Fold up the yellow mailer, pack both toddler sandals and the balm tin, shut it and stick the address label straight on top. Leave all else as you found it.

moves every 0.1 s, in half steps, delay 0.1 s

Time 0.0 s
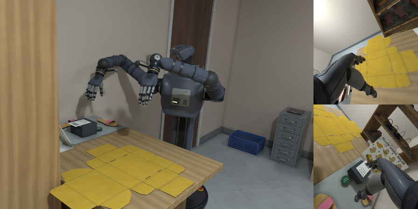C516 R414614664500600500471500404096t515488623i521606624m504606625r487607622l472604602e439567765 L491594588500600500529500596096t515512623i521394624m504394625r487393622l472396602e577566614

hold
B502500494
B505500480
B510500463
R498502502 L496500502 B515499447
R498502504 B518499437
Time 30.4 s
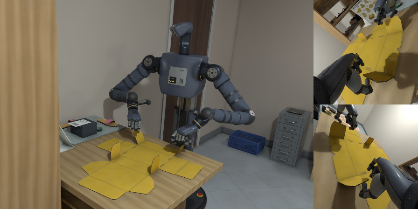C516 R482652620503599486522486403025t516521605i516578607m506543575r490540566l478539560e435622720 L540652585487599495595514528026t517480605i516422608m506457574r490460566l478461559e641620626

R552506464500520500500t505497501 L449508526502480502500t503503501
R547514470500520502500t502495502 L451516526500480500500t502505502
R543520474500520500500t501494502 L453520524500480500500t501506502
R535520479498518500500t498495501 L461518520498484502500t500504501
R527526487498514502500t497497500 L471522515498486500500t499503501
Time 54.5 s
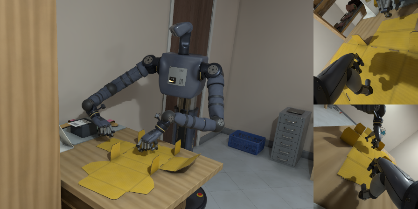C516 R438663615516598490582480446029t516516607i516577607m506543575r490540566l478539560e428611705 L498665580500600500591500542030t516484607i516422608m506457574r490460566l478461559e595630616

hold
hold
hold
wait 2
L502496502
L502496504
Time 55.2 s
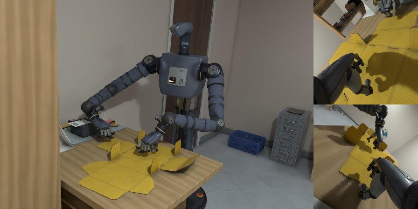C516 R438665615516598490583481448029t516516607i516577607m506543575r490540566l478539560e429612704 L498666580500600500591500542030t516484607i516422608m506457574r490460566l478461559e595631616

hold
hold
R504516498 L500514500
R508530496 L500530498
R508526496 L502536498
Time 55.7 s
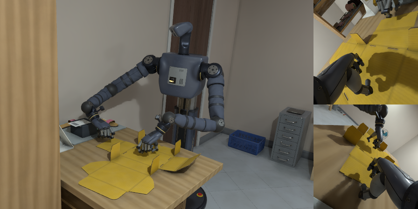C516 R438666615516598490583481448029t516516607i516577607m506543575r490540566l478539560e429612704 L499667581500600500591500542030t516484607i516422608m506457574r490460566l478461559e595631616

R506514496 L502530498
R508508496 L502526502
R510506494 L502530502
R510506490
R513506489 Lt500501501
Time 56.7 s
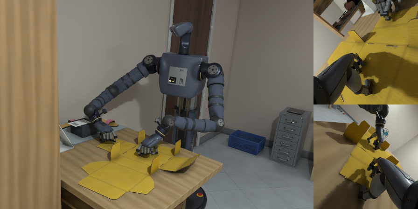C516 R442670614515598490583482447032t516514607i516577607m506543575r490540566l478539560e431614702 L498671581500600499591501542029t515484607i516422607m506457574r490460566l478461559e595632617

R506496492t499504499
R506488490 Lt502502501
R506484490t500505498
R508490490 Lt503502501
Rt500506497 Li500499501
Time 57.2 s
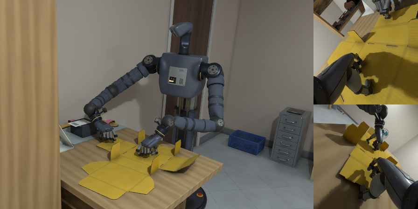C516 R442667614515598490583482447032t516514608i516577607m506543575r490540566l478539560e430614703 L498671581500600499591500542029t515484607i516423607m506457574r490460566l478461559e595632617

R508500490
Rt499506497
R510498490
R513488489t499505497e494494500 Li500498501
R517478487e492490500 Lt504501501
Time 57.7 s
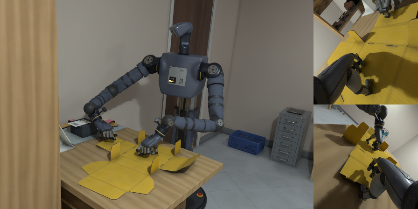C516 R442667614515598490583482447030t516516608i516577607m506543575r490540566l478539560e430613703 L498670581500600499591500542029t515484607i516423607m506457574r490460566l478461559e595632617

R523468483t500505497 Lt504501500
R529464479
R533468475500502498500 Li499498501
R537474472500506498500
R539482470500512496500 Li499498501
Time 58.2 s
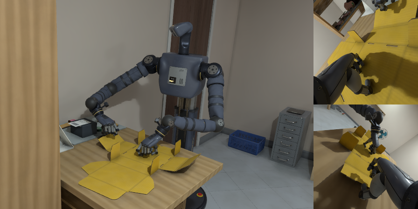C516 R445657612515598490582482446028t516517606i516577607m506543575r490540566l478539560e428610703 L498671581500600499591500542029t515484607i516423607m506457574r490460566l478461559e595632617

R533492471500516496500
R509512484502522498500t500500499
R480528499504530500500t500498500 Lt505503501
R457536512504534500500t499496501
R445540516502534500500t499496501
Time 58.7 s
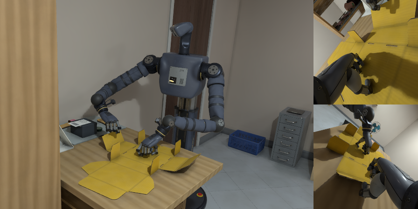C516 R449653609513598488573483434024t516521605i516577607m506543575r490540566l478539560e427610707 L499671581499600499591501542029t515483606i516422607m506457574r490460566l478461559e595632617

R449544512502536502500
R462548506504536502500t500498501
R486544497502534502500 L502532502
R505532488502528502500
R515502485500522500500
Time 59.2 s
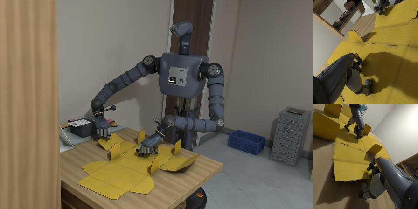C516 R437665612506599487544486411029t515517607i516577607m506543575r490540566l478539560e427612716 L498670580500600499591500542030t517484607i516422607m506457574r490460566l478461559e595632617

R515472485500516500500
R519450483e488482495
R525438479
R535434474t501500500 Lt503503500
R545436470
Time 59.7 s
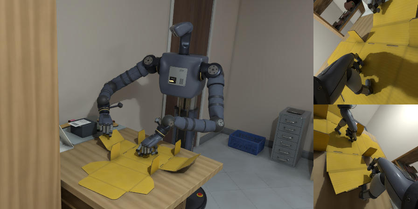C516 R442658609505599487533486407029t515516607i516577607m506543575r490540566l478539560e426610715 L498670580500600499591500542030t517484607i516422607m506457574r490460566l478461559e595631617

R552442464
R558450460 Lt502503501
R560458459t501500499
R558470458
R548484464
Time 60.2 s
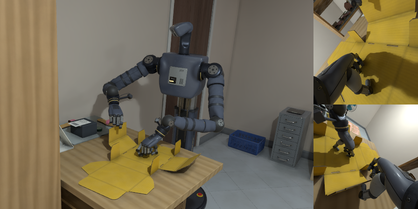C516 R457641601505599487534486407029t516516607i516577607m506543575r490540566l478539560e427609704 L498670580500600499591500542030t516484607i516422607m506457574r490460566l478461559e595631617

R533492473
R506484490t500499500
R482470505
R469462513 L504532504
R468460509 L504528504t502502500
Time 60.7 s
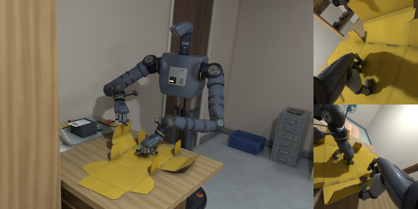C516 R464633596505599487534486407030t516516607i516577607m506543575r490540566l478539560e428609697 L498670580500600499591500542030t516485607i516422608m506457574r490460566l478461559e595631617

R479464483 L506506502
R490472454 L506480502
R495486440 L502456500t501501500
R495496442 L500444498t498499500i500501500
R496500464 L498464500i500502499
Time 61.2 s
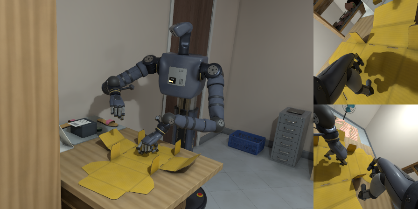C516 R459625589505599487534486407030t516516607i516577607m506543575r490540566l478539560e428604691 L499666581500600500591500542032t518486607i516420608m506457574r490460566l478461559e595631616

L498488500
hold
Lt500499500
hold
Lt501501503i500497506m500500504
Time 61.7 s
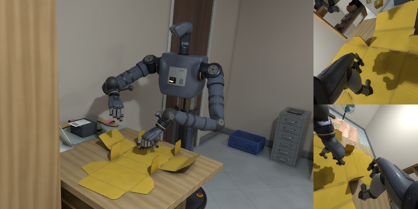C516 R459625584505599487534486407030t516516607i516577607m506543575r490540566l478539560e430604686 L499661581500600500591500542030t516484607i516422607m506457574r490460566l478461559e595630615

Lt502509511i501488514m499495522
Lt501518516i503479516m498472544
Lt499523512i505477510m499448544
Lt499518505i505489504m500448527
Lt499511500i505498501m502463507
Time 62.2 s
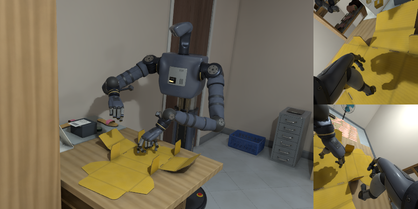C516 R459625584505599487534486407030t516516607i516577607m506543575r490540566l478539560e429604686 L499661580500600500591500542070t517501623i518400624m504432618r490460566l478461559e595630615

Lt499505499i503498500m502482500
Li502498499
hold
Rt499500500 Lt499500500
Rt500499504i500504506m500500504
Rt503492512i501512514m499505522
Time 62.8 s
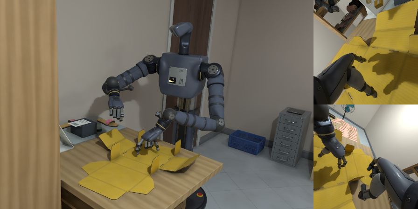C516 R459625584505599487534486407030t516516607i516577607m506543575r490540566l478539560e430604687 L499661580500600500591500542096t516513623i523398626m507394625r490460566l478461559e595630615

Rt500482516i503521516m498528543
Rt497477512i505521510m499552544
Rt498481505i505511504m500552527
Ri505503501m502537508
Rt500496499i503502500m502518500
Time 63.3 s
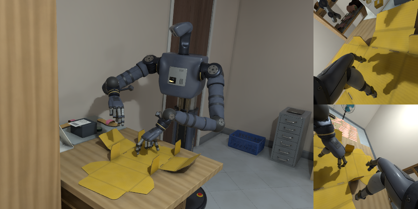C516 R459625584505599487534486407094t515490624i521603625m505595626r490540566l478539560e430604687 L499661580500600500591500542096t515512623i523399626m507394625r490460566l478461559e595630615

Ri502503499
hold
R500502498500498500500t500503501i501496501m500496500 L500500500500502500500t500496501i501501500m500504500
R500506490500486504500t500511501i500488501m500488500 L500500502500504500500t500488502i501509500m500512500
R503508482500474508500t500511501i500489500 L500502502500506502500t500489501m500512500
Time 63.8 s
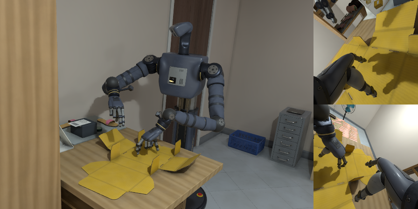C516 R459625584505599487536486408096t515490624i524601626m506604625r490540566l478539560e430604686 L499661581500600500591500541096t515510624i524401626m507396625r490460566l478461559e595630615

R503512480502468508500t500512500m500488500 L500502502500508502500t500487500m500512500
R503514480502468510500t500511500i500493499m500488500 L498502502500508500500t500490500i500507499m500512500
R501512478500468510500t500512500i500489500m500488500 L498502502500508500500t500489500i500510500m500512500
R501512478502468510500t500513500i500488500m500488500 L498502504500510502500t500487500i500510500m500512500
R503512478502468510500t500511500i500488500m500488500 L500502502500510502500t500489500i500511500m500512500
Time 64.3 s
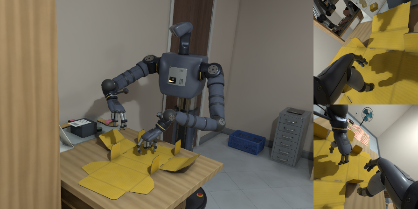C516 R459628579500599488560491421064t515507625i523586625m506586625r490540566l478539560e433601678 L498662581499600500594501535064t515493625i524414626m506414625r490460566l478461559e595629614

R503514480500468508500t500510500i500494500m500495500 L500502502500508502500t500490500i500511500m500505500
R503520480500468508500t500502500i500495500m500495500 L500502504500508502500t500498500i500506500m500505500
R505528480502468510500t500502500i500496500m500497500 L500502506500508500500t500498500i500504500m500503500
R503542484502476508500i500498500m500498500 L500502504498508500500i500503499m500502499
R499554486500484506500t501512498i500494499m500494498r500500498l501501498 L500502502498508502500t500491499i499506499m500505499r500500498l501500499
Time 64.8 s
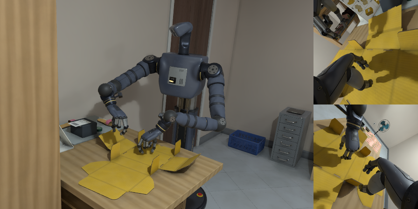C516 R460635573494599489584498445040t515519625i523573625m506574626r490540566l478539560e439598667 L498662582498600500597502526040t515481625i524427626m506426625r490460566l478461559e596629613

R500560492t500503500i500498500m500498500r500500499l501500500 L500500502500508502500t500498500i500502500m500501500r500500501l501500500
R502558496t501509498i500495499m500495499r500500498l500500499 L500500504500508500500t500492499i499503500m500504500r500500499l500500499
R502556498500500500500t499496501i500502501m500502501r500500501l500500501 L498502504500508500500t500502500i500497500m500499500r500500501l500500501
R502550498i500502500 L498504504500508502500m500499500
R502528498
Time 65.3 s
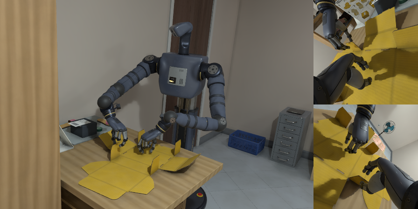C516 R460651571493599489586500450030t515525624i523570625m506570625r490540565l479539559e445602664 L497663583497600499598503518031t515476624i523430625m506429625r490460566l479461559e597628613

R500508500
Rt500499500i500501500 Lt500501500
hold
Rt500506500i500497500m500496500 L500502500
Ri500496500m500495500 L502510498
R500500502t500506500i500496500m500495500 L504518498
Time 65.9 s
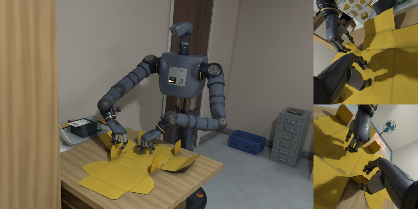C516 R460653571493599488586500449031t515524625i523571625m506570625r490540566l479539559e446603664 L497664583496600499598504517036t515479624i524428625m506428625r490460566l479461560e597628613

Rt500505500i500496500m500495500 L502518500
Rt500505500i500496500m500495500 L500514502
Rt500505500i500496500m500495500 L502518502
Rt500505500i500496500m500495500 L502520500
Rt500505500i500496500m500495500 L502522500
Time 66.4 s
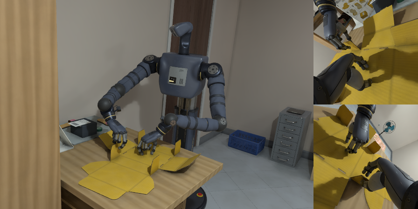C516 R460653571493599488586500449016t515532625i523565625m506562625r490540566l479539559e446603664 L498666583496600499598504517036t514479624i524428625m506428625r490460566l479461560e597628613

Rt500505500i500496500m500495500 Lt501500501
Rt500505500i500496500m500494500
Rt500505500i500495500m500494500
Rt500506500i500495500m500494500
Rt500502499i500495500m500498499
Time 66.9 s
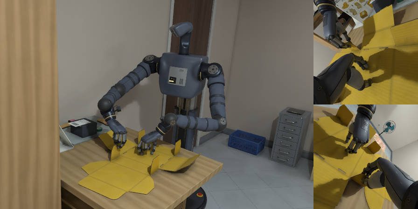C516 R460653571493599488586500449003t515538625i524558625m506554626r490540566l479539559e446603664 L498666583497600499598503517036t515479624i524428625m506428625r490460566l479461560e597628613

Ri500495500m500499499
Rt500501499i500495500
Rt501510497i499497499m499495498
Rt502524491i498492496m499489495r500500498l500500498
Rt504535483i497487493m498483491r500500497
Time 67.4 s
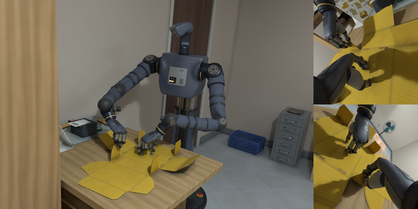C516 R460653571493599488586500449000t515539625i524553626m506554626r490540566l479539559e446603664 L498666583497600499598503517036t515479624i524428625m506428625r490460566l479461560e597628613

Rt505536480i496484491m498482489l501500497
R498502496t505535481i496484492m498481489r500500497 Lt501499501
R498502494r500500497l501501498
Rl500500498
Rr500500497l500500498
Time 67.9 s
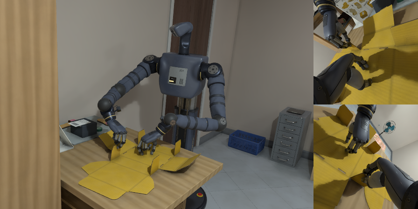C516 R460653571493599488586500450000t515541624i524553625m506553626r490540561l479540556e446603664 L498666583497600499598503517036t515479625i524428625m506428625r490460566l479461560e597628613

hold
Rt504535481m499482489r500501497l500501498
R498502498494500504500
R500502502486500509500e477512531 Lt502500500
R502502508477500513500r500501498l500501498
R505502512473500517500
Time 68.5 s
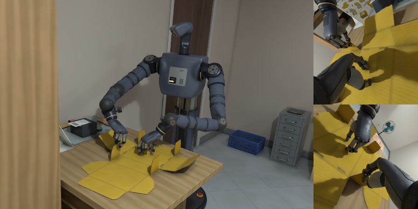C516 R460653571488597480586500449000t516541624i525553625m507553626r490541558l479541553e444604667 L498666583497600499598503517036t515479624i524428625m506428625r490460566l479461560e597628613

R509502516471500519500
R509506518469500519500t503535481r499502499
R509508520469500519500
R511510522469498519500
R511514521471498517500
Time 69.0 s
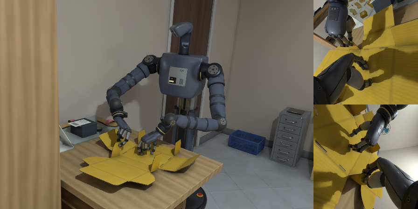C516 R462652575472584453586500449000t515541624i525553625m507553626r490543556l478541551e437612683 L498666583497600499598503517036t515479624i524428625m506428625r490460566l479461560e597628613

R511518521475500515500
R511520521481500513500
R513522523490500508500
R511522522496500504500 Lt501500501
R509520518
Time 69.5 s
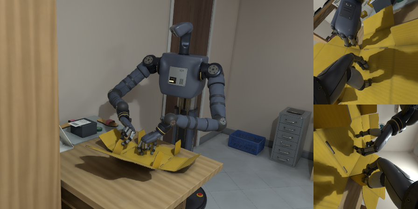C516 R465653580464569437586499449000t514541624i525553625m507553626r490543556l478541551e437618695 L498666583497600499598503517036t515479624i524428625m506428625r490460566l479461560e597628613

R507518512 L502516500
L502508500
L502488500
L502456498
L500422496
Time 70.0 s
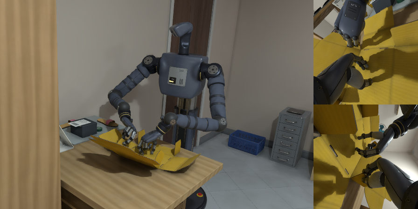C516 R467653582464568437586499450000t514541624i525553625m507553625r490543556l478541551e437620698 L498663583497600499598503517036t516479625i524428625m506428625r490460566l479461560e597628613

Rt506535481 L500406498500502500500t499500499
L510410502496508500500
L532424507490516502500
L548448510486524501500
L556474510482528501500
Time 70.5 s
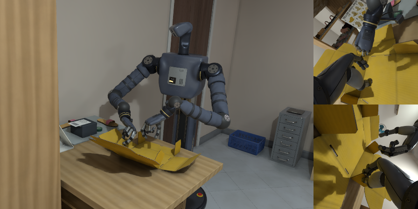C516 R466653582464568437586499450000t514541624i525553625m507553625r490543556l478541551e437620698 L503641584495600494600505508036t515479624i524428625m506428625r490460566l479461560e599622606

L560490513480530503500
L560494513482530503500
L560496511482530501500
L562496511480530501500
L562496511480530501500
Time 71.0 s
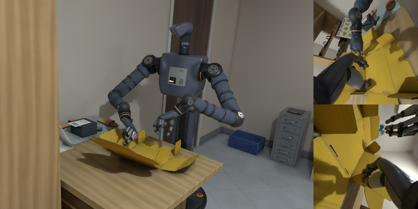C516 R467653582464568437586499450000t514541624i525553625m507553625r490543556l478541551e437620698 L519637587489597477598506479036t515479624i524428625m506428625r490460566l479461560e618618607

L562496509482528501500
L560504507482528501500
L558520509482528501500
L544538506486522501500
L522552501492512502500
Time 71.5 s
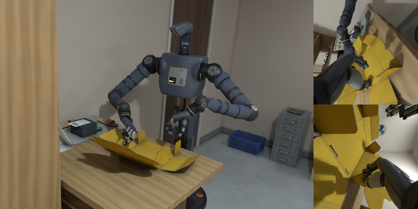C516 R467653582464568437586499450000t514541624i525553625m507553625r490543556l478541551e437620698 L535639589480591463588501453036t515479624i524428625m506428625r490460566l479461560e638609612

Rt507535481i495484492 L506558496
L500558498
L500544500
L500520500
hold
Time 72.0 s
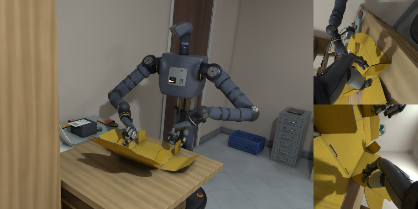C516 R467653582464568437586499450000t515541624i525553625m507553625r490543556l478541551e437620698 L537652589478590462587500450036t515479624i524428625m506428625r490460566l479461560e642611617

hold
L500500500500502500500t500496500i500503500m500503500
Li500504500m500504500
L500500498t500496500i500504500m500504500
Lt500496500i500504500m500504500
Li500504500m500504500
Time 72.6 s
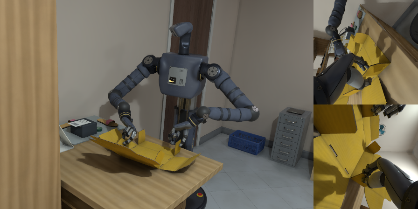C516 R467653582464568437586499450000t515541624i525553625m507553625r490543556l478541551e437620698 L537653589477590462586500449030t515476624i524431625m506431625r490460566l479461560e642611617

Lt500497500i500504500m500504500
Rt508535481i495483492 Lt500496500i500504500m500504500
Li500504500m500504500
Lt500496500i500504500m500504500
Ri501484493 Lt500496500i500504500m500504500
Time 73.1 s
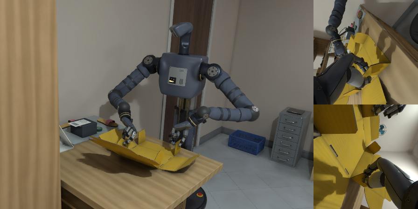C516 R467653582464569437586499450000t514541624i519553625m506553625r490543556l478541551e437620698 L537652589477590462586500449018t515470624i524437625m506438625r490460566l479461560e642611617

Lt500496500i500504500m500504500
Lt500496500i500504500m500504500
Lt500496500i500505500m500504500
Lt500496500i500505500m500505500
Lt500496500i500505500m500505500
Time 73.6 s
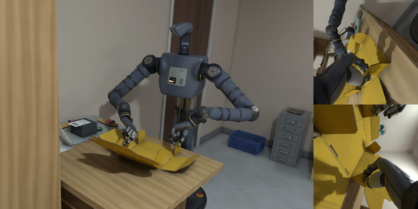C516 R467653582464569437586499450000t514541624i521553625m506553625r490543556l478541551e437620698 L537652589477590462586500449006t515464624i524443625m506444625r490460566l479461560e642611617

Lt500496500i500505500m500505500
Lt500493498i499503499m500503499
Lt502480492i498509496m499508495r500500497l500500498
Lt504468483i496514492m498513491l501500497
Lt504466481i496516491m498515490r500500497
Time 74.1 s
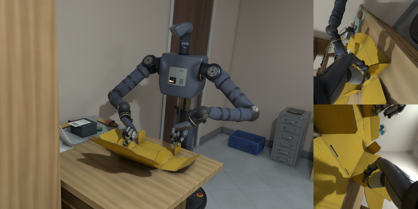C516 R467653582464569437586499450000t514541624i521553625m507553625r490543556l478541551e437620698 L537652589477590462586500449000t515461624i524448625m507448625r490460566l479461559e642611617

L498500500i495518491m497516490r500500497l501499497
Lt504467483m496516491r500500497
Li497517492r500500497l500500498
Lr500500497l500500498
L500500498502500498500
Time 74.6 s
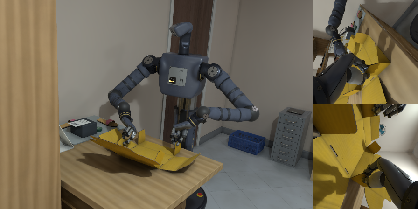C516 R467653582464569437586499450000t514541624i521553625m507553625r490543556l478541551e437620698 L537653589477590462586500449000t515460624i525448625m506448625r490460561l479460555e642611617

L500498496510500492500t504467482r500499497l500499498
L498496494519500487500
L492496490527500485500
L489496483531500481500r500499499l500499498
Rt507535481i499484492 L487496481531500479500
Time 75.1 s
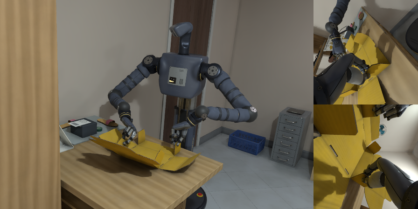C516 R467653582464569437586499450000t514541624i521553625m507553625r490543556l478541551e437620698 L536652588484595474586500449000t515460624i526448625m506448624r490459557l479459552e637611613

L487498481531500481500
L487500479531500481500t505466482r499499499
L485502477531500481500
L483506475531500481500
L483510473527500483500
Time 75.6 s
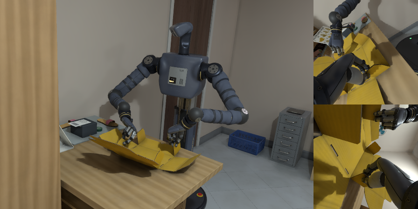C516 R467653582464569437586499450000t514541624i522553625m507553625r490543556l478541551e437620698 L534652585500600501586500449000t515460624i526449625m506449624r490458556l478459551e621612603

L483512471519500487500
L483516471510498492500
L485520473502498498500
L485524473494500502500i493517492r500499500
L487530475486500507500
